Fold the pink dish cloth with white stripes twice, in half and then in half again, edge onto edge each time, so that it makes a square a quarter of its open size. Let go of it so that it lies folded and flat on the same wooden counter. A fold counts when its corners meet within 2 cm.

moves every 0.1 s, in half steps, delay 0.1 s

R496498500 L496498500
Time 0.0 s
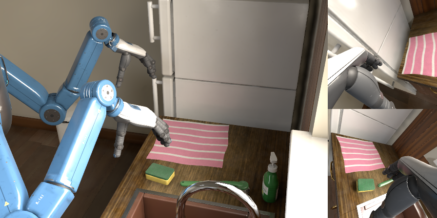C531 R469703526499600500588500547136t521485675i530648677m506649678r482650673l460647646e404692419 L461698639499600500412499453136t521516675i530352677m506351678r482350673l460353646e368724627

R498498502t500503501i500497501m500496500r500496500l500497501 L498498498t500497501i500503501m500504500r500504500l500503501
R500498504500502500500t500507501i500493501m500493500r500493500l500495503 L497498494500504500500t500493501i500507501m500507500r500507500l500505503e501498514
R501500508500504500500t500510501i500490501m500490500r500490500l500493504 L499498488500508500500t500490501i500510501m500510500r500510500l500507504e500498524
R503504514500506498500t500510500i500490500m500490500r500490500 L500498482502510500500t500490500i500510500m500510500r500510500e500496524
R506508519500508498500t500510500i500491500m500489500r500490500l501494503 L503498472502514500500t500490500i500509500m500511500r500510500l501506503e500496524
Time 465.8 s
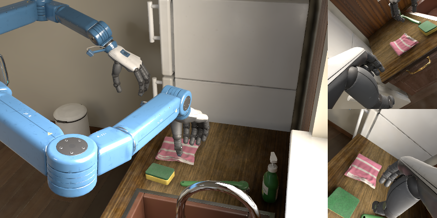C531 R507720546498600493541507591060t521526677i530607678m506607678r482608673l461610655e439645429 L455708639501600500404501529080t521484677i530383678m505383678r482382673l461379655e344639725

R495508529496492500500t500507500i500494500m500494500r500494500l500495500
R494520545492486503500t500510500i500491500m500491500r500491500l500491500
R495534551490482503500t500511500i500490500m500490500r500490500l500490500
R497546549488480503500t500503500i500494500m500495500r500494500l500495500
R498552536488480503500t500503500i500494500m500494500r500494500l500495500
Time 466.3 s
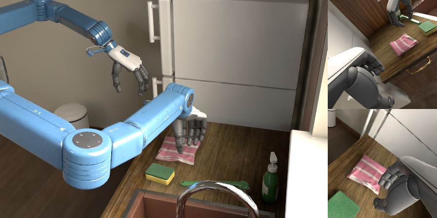C531 R507728556496599486528515595036t521538677i530596678m506596678r482596673l461600655e448649441 L455708639501600500404501529080t521484677i530383678m505383678r482382673l461379655e344639725

R496558521490482503500t500499500i500499500m500499500l500496500
R495560509494486501500t501505499i500497499m500498499
R496550500496492498500t500502500i500499500m500499500e513516525
R498536496i500498500m500499500
R501518492t500504499i500497500m500498500
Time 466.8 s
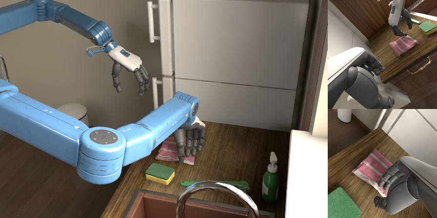C531 R507742558496598479517521596031t521540676i530592678m506593678r482593673l461596655e452653448 L455708639501600500404501529080t521484677i530383678m505383678r482382673l461379655e344639725

R501506488t500501500i500499500m500499500
R501500486i500501500
R501500486t500498501
R501502488
R503502488
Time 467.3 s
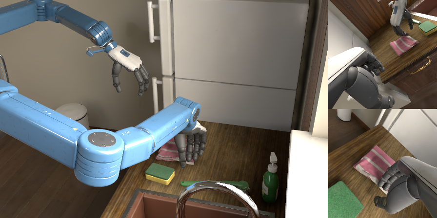C531 R508744554497598479517521596030t521541677i530592678m506592678r482593673l461596655e450654446 L455708639501600500404501529080t521484677i530383678m505383678r482382673l461379655e344639725

R501502490
R501502492
R499502494
R498502496
R498500498500500500500
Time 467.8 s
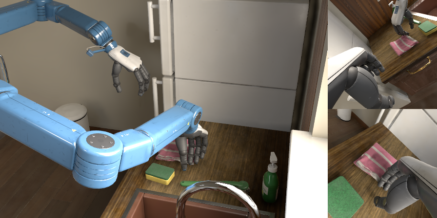C531 R509745552497598480517521596030t521541677i530592678m506592678r482593673l461596655e450654445 L455708639501600500404501529080t521484677i530383678m505383678r482382673l461379655e344639725

hold
hold
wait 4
R498498500500500504500
R500500500503502510500
R502502500503502510500
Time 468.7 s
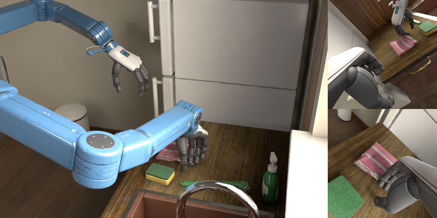C531 R509746552494598480517521596030t521541677i530592678m506592678r482593673l461596655e450655446 L455708639501600500404501529080t521484677i530383678m505383678r482382673l461379655e344639725

R498504500501502506500
R496504498
R496504498
Rm500502501
hold
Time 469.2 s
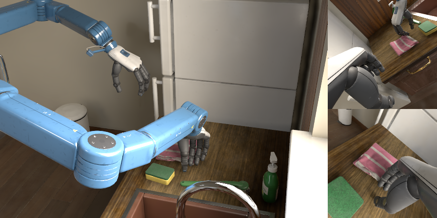C531 R509746552490598481518520596029t521541677i530592678m506591677r482593673l461596655e450655446 L455708639501600500404501529080t521484677i530383678m505383678r482382673l461379655e344639725

hold
Rm500503501
hold
hold
R496504498i500501501m500503502
hold
Rm500504502
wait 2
R496490500t500498500i500505500m500507502r500503500l500503500
R496480498t500494500i500509500m500511502r500506500l500506500
R496462500t500491500i500510500m500515501r500509500l500509500
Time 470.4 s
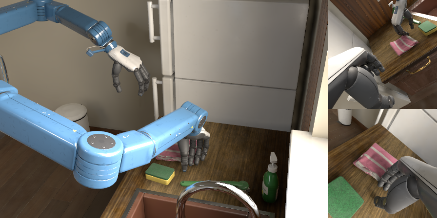C531 R509745552490598481518520596034t521539677i530595678m506596679r482594673l461597655e450655446 L455708639501600500404501529080t521484677i530383678m505383678r482382673l461379655e344640725

R496444500500502500500t500489500i500509500m500510499r500510500l500510500
R492436499504508496500t500491500i500507500r500509500l500509500
R487442493507516493500m500501499
R483446490507518493500
R477450488507518493500
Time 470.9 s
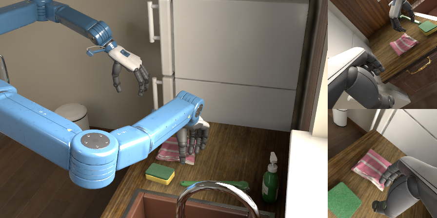C531 R508732551493599485526516595059t521527677i530607678m506608678r482607673l461610655e446650438 L455708639501600500404501529080t521484677i530383678m505383678r482382673l461379655e344639725

R471456487507518493500
R468464485507516493500
R475474488506512495500
R483484494504506498500
R490492497
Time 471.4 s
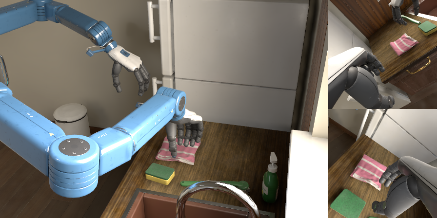C531 R501722548497600492540508591060t521526677i530607678m506608678r482608673l461611655e438646429 L455708639501600500404501529080t521484677i530383678m505383678r482382673l461379655e344640725

R496498500
hold
hold
R492490501500504500500
R484484500502508500500t500496500i500504500m500503500r500504500l500504500
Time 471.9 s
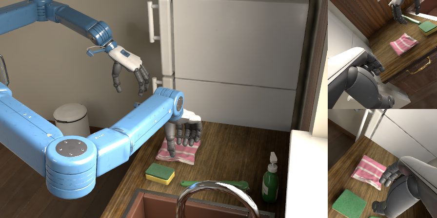C531 R501722548497600493541508591060t521526677i530607678m506608678r482608673l461611655e438646428 L455708639501600500404501529080t521484677i530383678m505383678r482382673l461379655e344640725

R474476501502514498500t500492500i500507500m500507500r500507500l500507500
R466468499502518498500t500490500i500509500m500509500r500509500l501507500
R462462502504520498500l500506500
R460462500504522498500
R460464500504522498500
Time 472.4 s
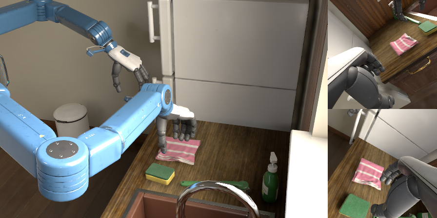C531 R494715548498600496555504584079t521516677i530616678m506617678r482617673l461620655e433643423 L455708639501600500404501529080t521484677i530383678m505383678r482382673l461379655e344640725

R460464502504522498500
R460464502502522500500
R464466502502520500500
R472474501502514500500
R480482502500508500500
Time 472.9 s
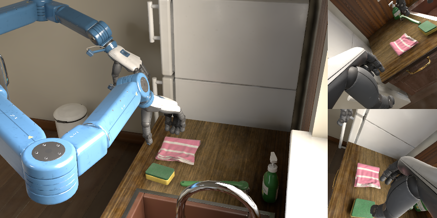C531 R484706548500600500571500571080t521516677i530617678m506617678r482617673l461621655e429640419 L455708639501600500404501529080t521484677i530383678m505383678r482382673l461379655e344640725

hold
R496496502
R498498500500500500500
hold
hold
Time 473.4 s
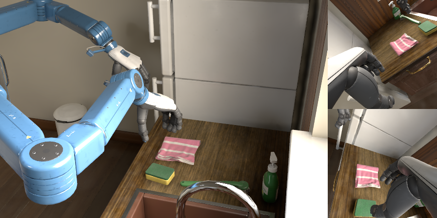C531 R483705548500600500573500569080t521516677i530617678m506617678r482617673l461621655e429640419 L455708639501600500404501529080t521484677i530383678m505383678r482382673l461379655e344640725

R503504506498496500500t500503500i500498500m500498500r500498500l500498500e516500515
R515512513494490501500t500507500i500495500m500494500r500495500l500495500e526500521
R532528521490482503500t500510500i500492500m500491500r500491500l500492500e542512540
R543544526488474503500t500511500i500490500m500490500r500490500l500491500
R547558527486470501500t500511500i500489500m500490500r500489499l500490500
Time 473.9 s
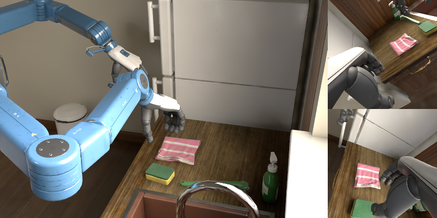C531 R487708550499600496567504574068t521522677i530612678m506611678r482612673l461615655e433641423 L455708639501600500404501529080t521484677i530383678m505383678r482382673l461379655e344640725

R545568526486470501500t500510500i500489500m500489500r500489499l500490500
R538576522486470501500t500510500i500490500m500489500r500489500l500489500
R536580518486470499500t500509500m500494500r500495500l500495500
R533584513488472499500t500504500i500494500m500495500r500496500l500495500e535528553
R529584507490478499500t500500499i500497499m500498499r500497500l500496500e529526547
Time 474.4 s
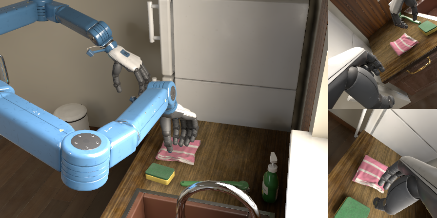C531 R500730556499598480540518590034t521539677i530595679m506595678r482596673l461600655e447650441 L455708639501600500404501529080t521484677i530383678m505383678r482382673l461379655e344639725

R522564500496488498500t500504499i500495499m500496499
R514544497t500501500i500499500m500499500
R513522493
R513506491
R515498490i500501500
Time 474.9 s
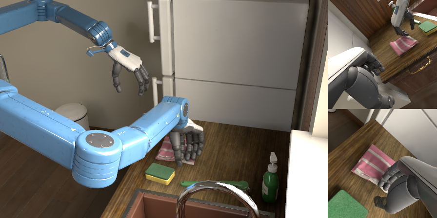C531 R506744555500597477533522592030t521541677i530591678m506592678r482593673l461596655e449653444 L455708639501600500404501529080t521484677i530383678m505383678r482382673l461379655e344639725

R515500490
R515502490
R515502490
R511500491
R509500493
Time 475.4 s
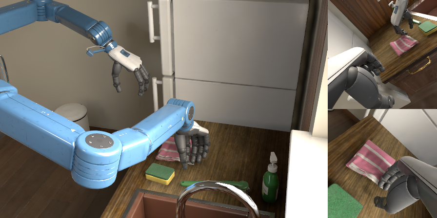C531 R511744553500597477533521592031t521540677i530592678m506592678r482593673l461596655e449654444 L455708639501600500404501529080t521484677i530383678m505383678r482382673l461379655e344639725

R505500493
R504500496
hold
hold
hold
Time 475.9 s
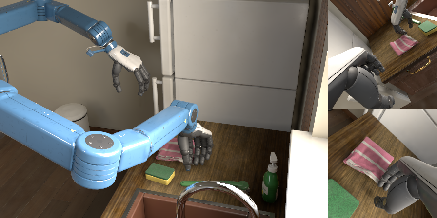C531 R513745551501597477533521592031t521540677i530592678m506592678r482593673l461596655e449654444 L455708639501600500404501529080t521484677i530383678m505383678r482382673l461379655e344639725

R496500500
R496502500
R498504498
R498504498
R498506498
hold
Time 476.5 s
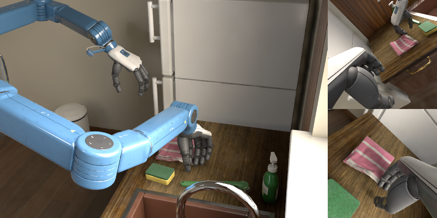C531 R513746552501598478533521592030t521540677i530591678m506592678r482593673l461596655e449654444 L455708639501600500404501529080t521484677i530383678m505383678r482382673l461379655e344639725

hold
R496506496
Ri500502501
Ri500503501
hold
hold
Ri500504501
hold
hold
R498506496
Ri501504501
hold
Ri500505501
R496504498i500505501
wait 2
R498490500t500499500i500507501m500502500r500502500l500502500
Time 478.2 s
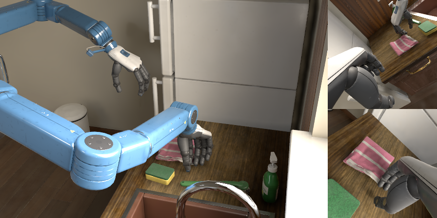C531 R513746551501598478533520592030t521540677i530591678m506592678r482593673l461596655e449654444 L455708639501600500404501529080t521484677i530383678m505383678r482382673l461379655e344639725

R496480498t500495500i500511501m500505500r500505500l500505500
R496458500t500492500i500511500m500508500r500508500l500508500
R496438500500502498500t500490500m500510500r500510500l500510500
R492424501504510498500t500489500i500506500m500511500r500511500l500511500
R486424499508516499500t500489500i500507500m500511500r500511500l500511500
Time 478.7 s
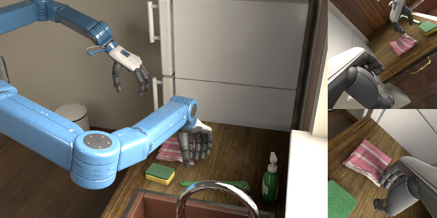C531 R513736551501598478535520592051t521531677i530605678m506602678r482603673l461606655e448651441 L455708639501600500404501529080t521484677i530383678m505383678r482382673l461379655e344639725

R477428494510518499500t500489500i500509500m500511500r500511500l501509500
R471430493512520499500t500490500i500509500m500509500r500509500l500509500
R461434492512520499500
R451438491510520499500
R439446490510520499500e470474463
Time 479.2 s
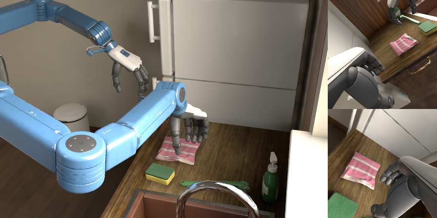C531 R505718550500599489551509585079t521516677i530617678m506617678r482617673l461621655e440645430 L455708639501600500404501529080t521484677i530383678m505383678r482382673l461379655e344639725

R435452490510518499500e468476463
R435460489510516501500
R439472490508514501500
R453484493506510501500
R470492497502506502500
